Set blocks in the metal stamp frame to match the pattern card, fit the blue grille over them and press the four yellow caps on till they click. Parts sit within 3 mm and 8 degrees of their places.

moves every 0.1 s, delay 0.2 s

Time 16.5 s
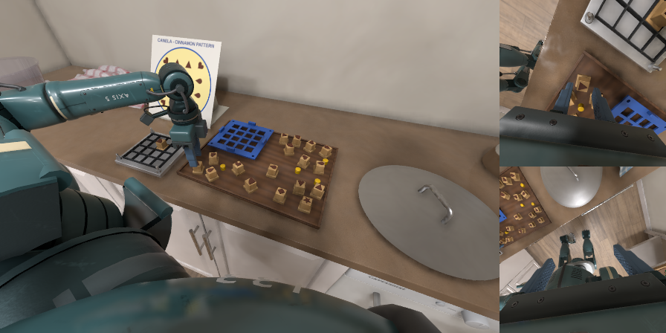C544 R572501268500600500579500439110e588474200 L462596355500600500505500600036e396541318 E537544

hold
hold
hold
L499506501500499500500
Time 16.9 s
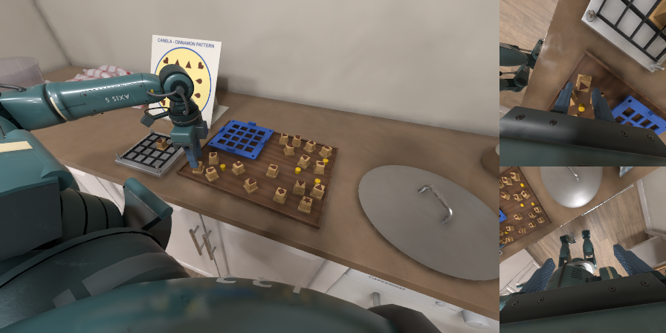C544 R572501268499600500579500439110e588474200 L462596355500600500505500600036e396541318 E537544

L498512502
L498514502499499501500
L499512501
L500508500500500500500
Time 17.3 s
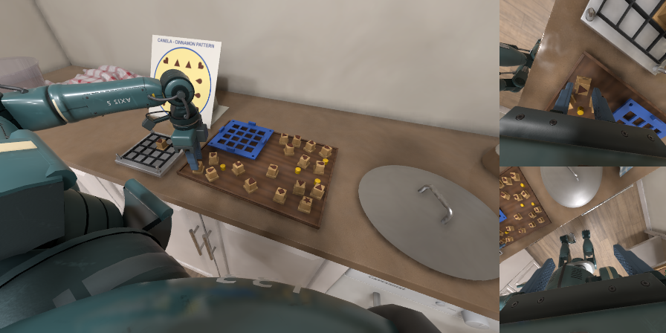C544 R572501268499600500579500439110e588474200 L462599356500600500504500600036e396541318 E537544

L500504499
hold
L500501500
L500500500500500500477
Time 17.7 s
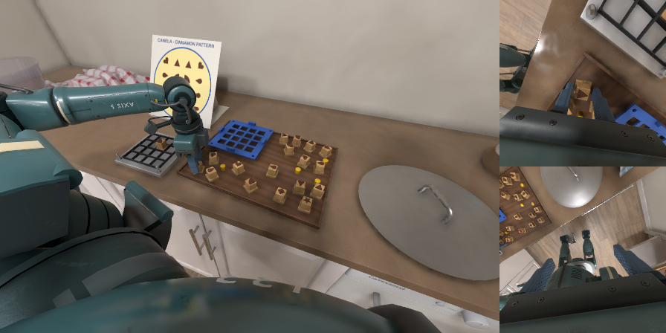C544 R572501268499600500579500439110e588474200 L462602356500600500504500600036e397541319 E537544

hold
hold
hold
hold
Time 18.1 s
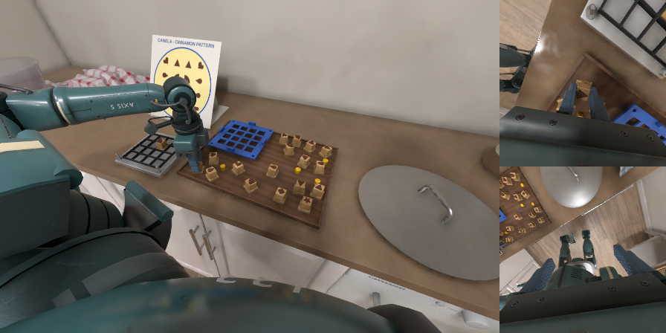C544 R572501268499600500579500439110e588474200 L462602356500600500504500600023e397541319 E537544

hold
L500498501
L500487501
L498475502
L490467509500503500500
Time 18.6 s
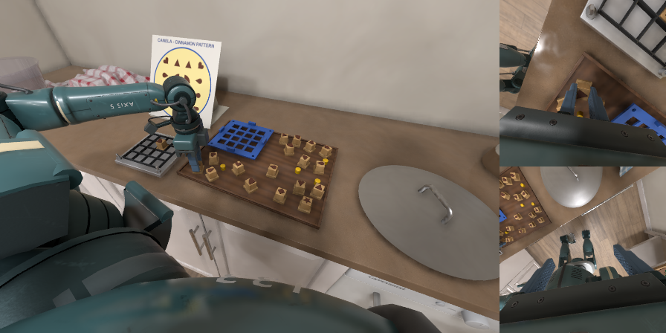C544 R572501268499600500579500439110e588474200 L462601356500600499504501600022e397541319 E537544

L480466519500506500500
L469479528500508500500
L461493535500509500500
L458500538500510501500
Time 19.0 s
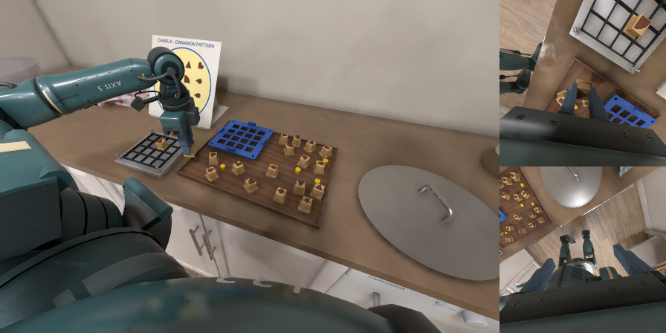C544 R572501268499600500579500439110e588474200 L456588361501600500510500599022e395541317 E537544

L457501539501511501500
L457501539501511501500
L459501537501511501500
L466503531501508501500
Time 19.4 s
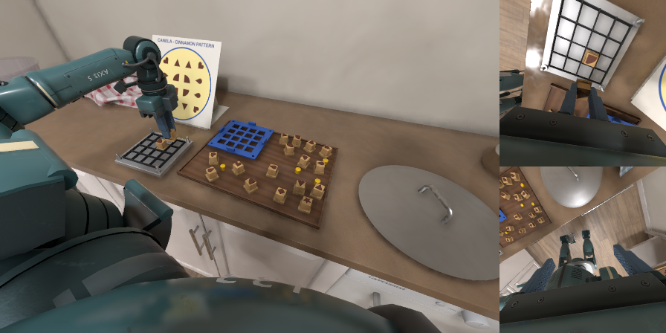C544 R572501268499600500579500439110e588474200 L438587378501600499525501597022e395542316 E537544

L474505524501505501500
L484504515501503501500
L492504508
L497504503
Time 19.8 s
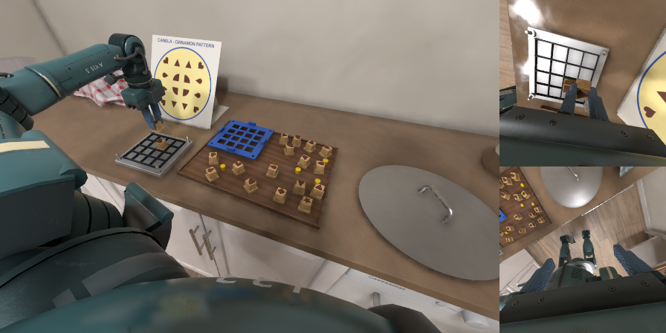C544 R572501268499600500579500439110e588474200 L424589390500600499535501594022e397540320 E537544

L500504501
hold
L500501500
hold
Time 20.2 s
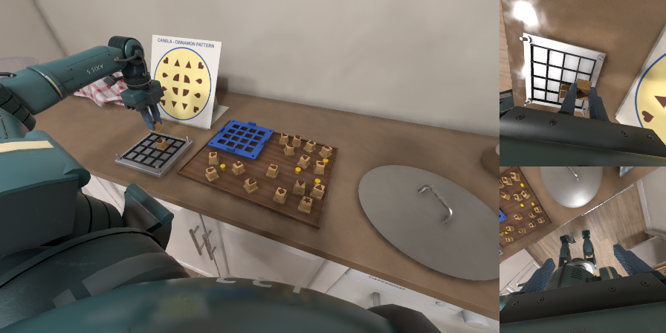C544 R572501268499600500579500439110e588474200 L423590391500600500536500593022e398540320 E537544

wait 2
L501508500
L501515500
L500518500500501499500
L500516500
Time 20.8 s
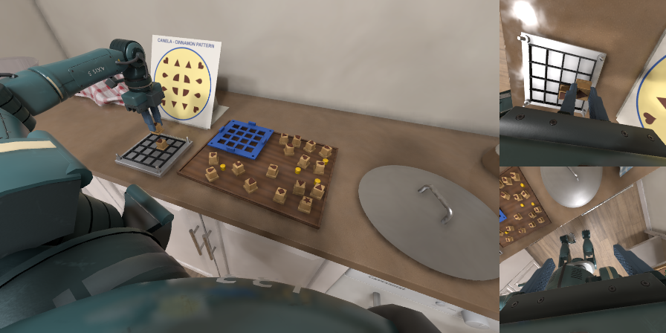C544 R572501268499600500579500439110e588474200 L423593391500600500536500593022e398540320 E537544

L500512499500500500500
L500509500
L500507500
L500505500
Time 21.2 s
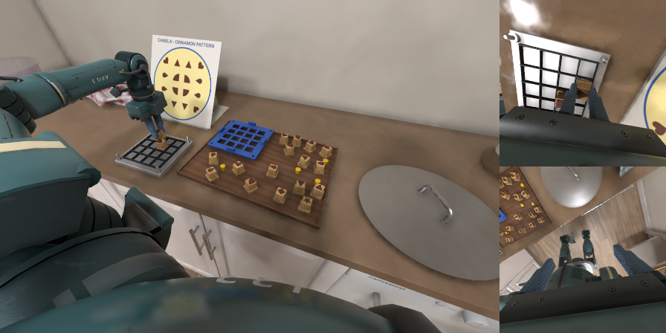C544 R572501268499600500579500439110e588474200 L423599391500600500536500593022e398540320 E537544

L500503500
hold
hold
L500501500500500500510
L500501500500500500504
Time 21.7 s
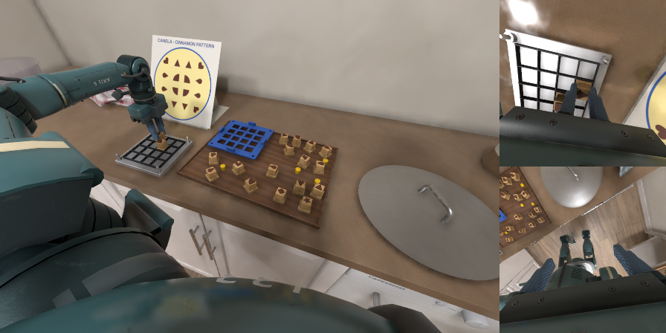C544 R572501268499600500579500439110e588474201 L423600391500600500536500593022e398540321 E537544

L500499500
L500488500
L503476498500499500500
L519476491500495500500
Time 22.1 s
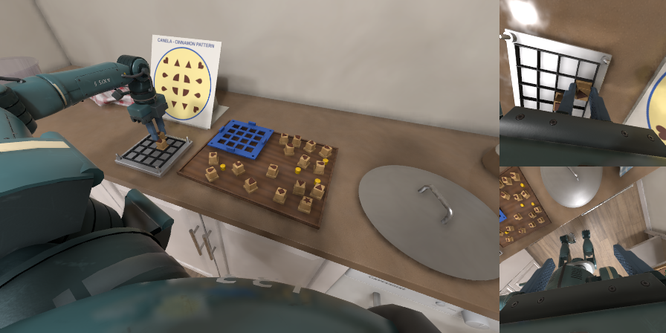C544 R572501268499600500579500439110e588474200 L423600391500600500536500593026e398540320 E537544

L535483482500490500510
L545492477500487500500
L549499475500486500500
L550502474499486499500
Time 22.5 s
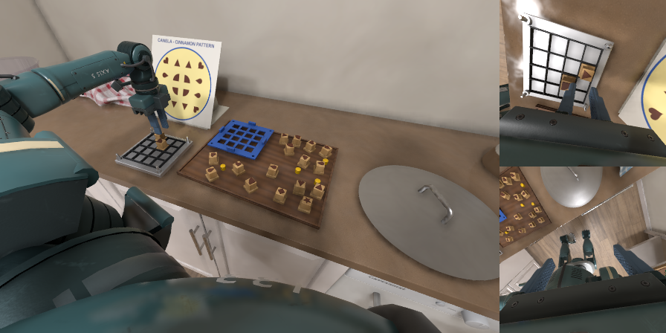C544 R572501268499600500579500439110e588474200 L431592387500600500529500596027e397540320 E537544

L550503474499486499500
L550503474499485500500
L548504474499486500500
Re500500500 L540506479500489499500e513493512
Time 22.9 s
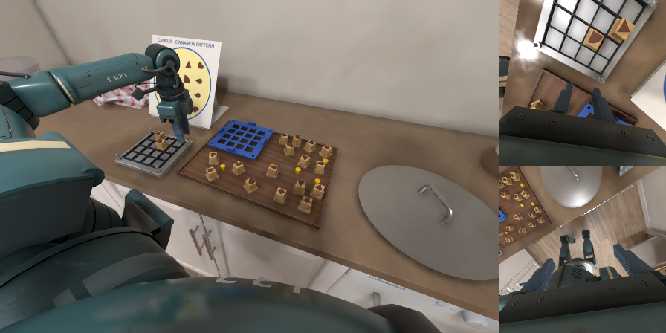C544 R572501268500600500579500439110e588474200 L452592376500600500509500600036e399539322 E537544

L529508485500493499500
L517506492
L508506495
L503504498
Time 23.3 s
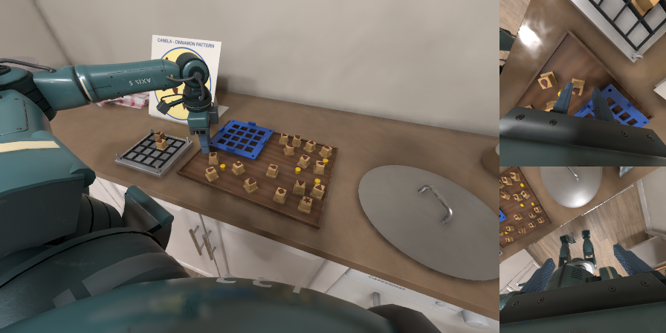C544 R572501268500600500579500439110e588474200 L469594367500600500492500600036e405537327 E537544

hold
hold
hold
L501506500500499500500
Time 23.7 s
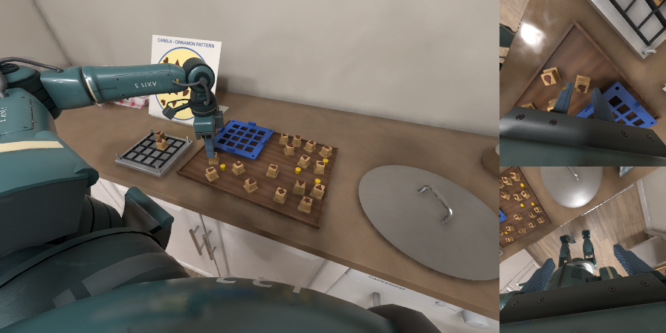C544 R572501268500600500579500439110e588474200 L472596365500600500492500600036e406537328 E537544

L502513499
L501515499
L500513500
L500509500
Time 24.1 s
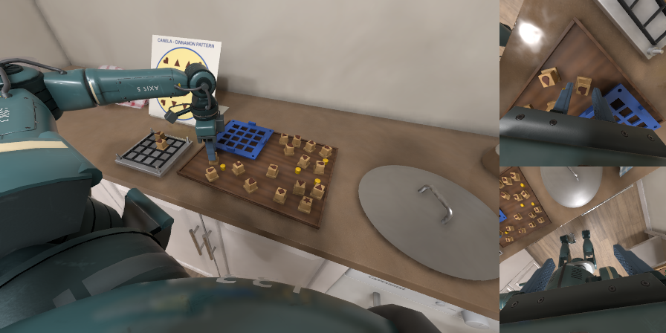C544 R572501268499600500579500439110e588474200 L472599365500600500491500600036e406537329 E537544

L500505500500499500477
hold
hold
hold
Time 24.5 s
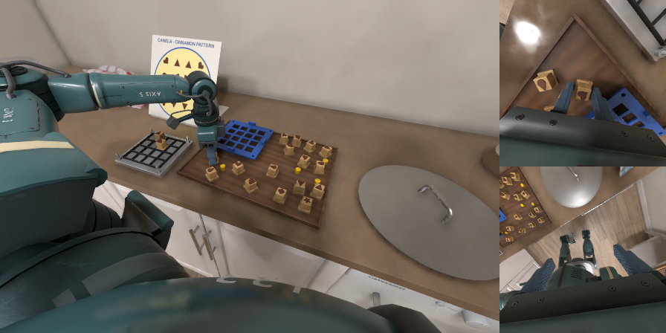C544 R572501268499600500579500439110e588474200 L472603365500600500490500600030e407538329 E537544

hold
hold
L500498500
L500486500
L498473500500501500500
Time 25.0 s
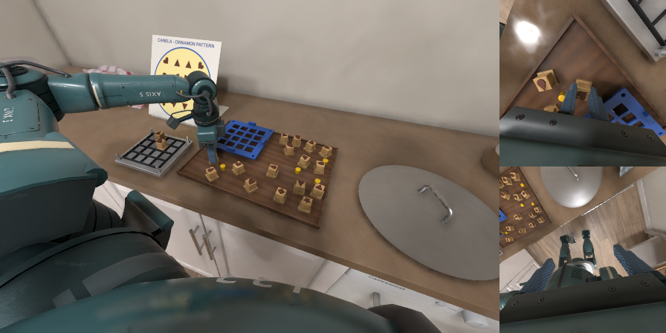C544 R572501268499600500579500439110e588474200 L472603365500600500490500600022e407538329 E537544

L485466498500506500500
L470467497500511500500
L454479495500515500500
L445493494500518501500
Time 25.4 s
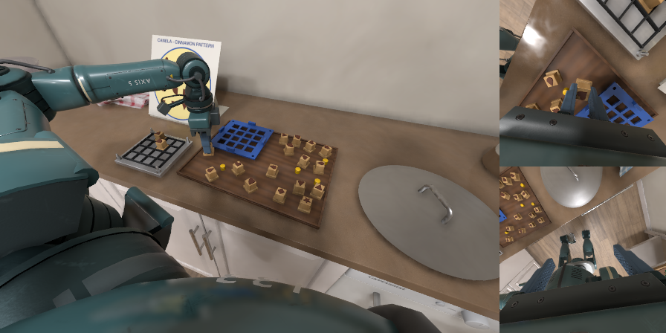C544 R572501268499600500579500439110e588474200 L468591365501600500496500600022e404537327 E537544

L441499494500520501500
L443501495500519501500
L452503495499515501500e483516469
L464504496499510501500
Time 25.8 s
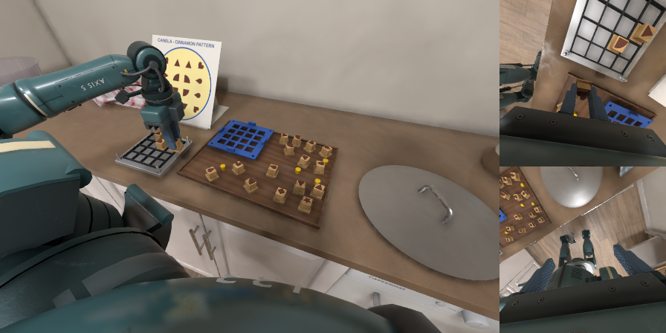C544 R572501268499600500579500439110e588474200 L444587362501600500523499597022e392543312 E537544

L478504498500505500500
L488504499500502500500
L496503500
L499503500
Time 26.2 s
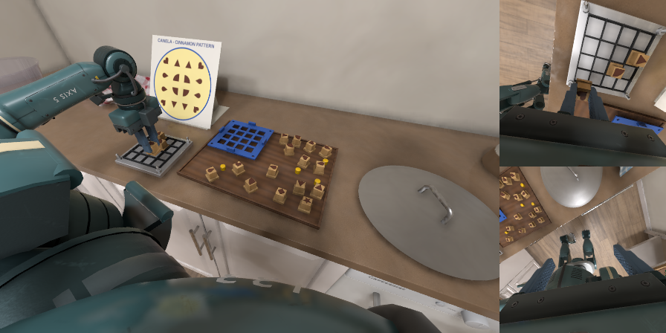C544 R572501268499600500579500439110e588474200 L431589361501600500535500594022e387548302 E537544

L500503500
hold
hold
hold
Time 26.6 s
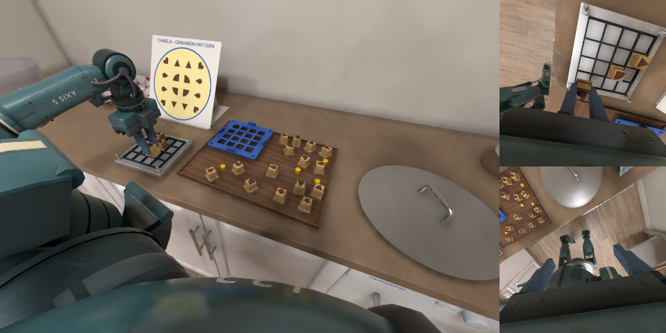C544 R572501268499600500579500439110e588474200 L430590361500600500536500593022e386548301 E537544

L500508500501500501500
L500516500
L500519500500501501500
L500517500
L500513500
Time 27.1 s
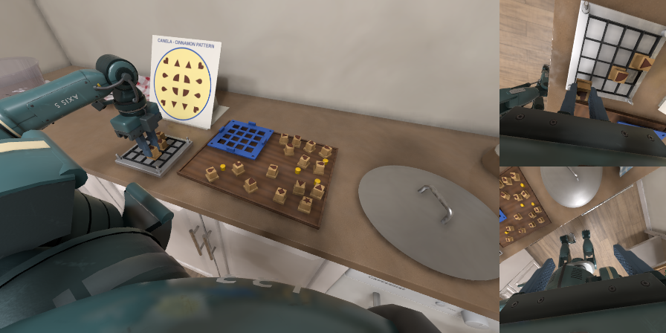C544 R572501268499600500579500439110e588474200 L430594361499600500536500593022e386548301 E537544

L500509500
L500507500
L500506500
hold
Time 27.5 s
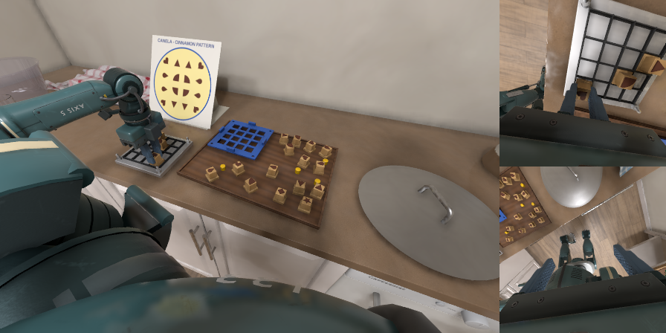C544 R572501268499600500579500439110e588474200 L430600361499600500536500593022e386548300 E537544

hold
hold
L500501500500500500510
L500501500500500500504
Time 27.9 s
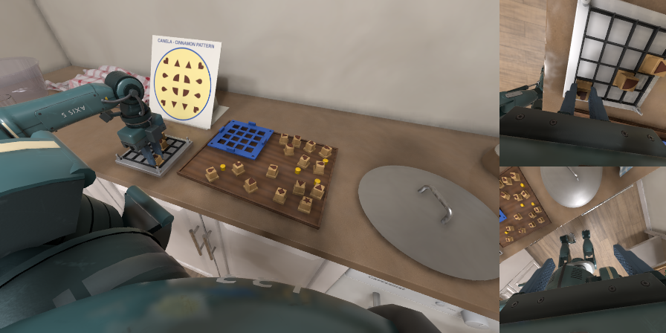C544 R572501268499600500579500439110e588474200 L430601361499600500536500593022e386548301 E537544

L500493500
L501478500e500504500
L514473499500504500500
L537479497500510500500
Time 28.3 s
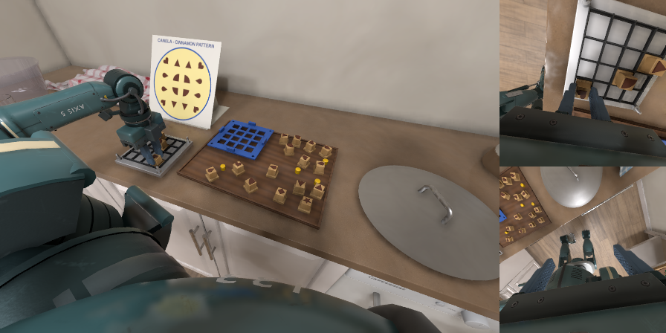C544 R572501268499600500579500439110e588474200 L430599361499600500536500593026e386548300 E537544

L554490495500514500510
L561498493500516500500
L563501493499517500500
L563502493499517499500
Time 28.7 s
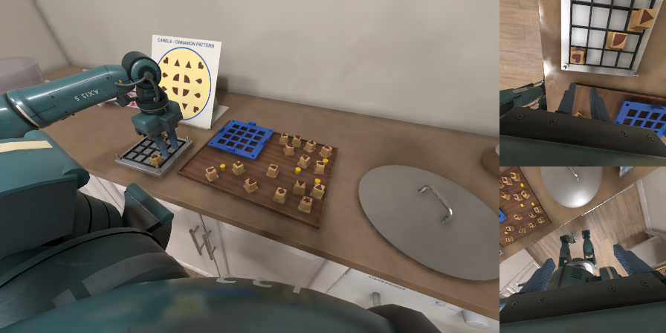C544 R572501268499600500579500439110e588474200 L447591359499600501550500586031e389545308 E537544

L563503494500516499500
L562503494500516499500e541481537
L555504494500514499500
L544506496500510499500
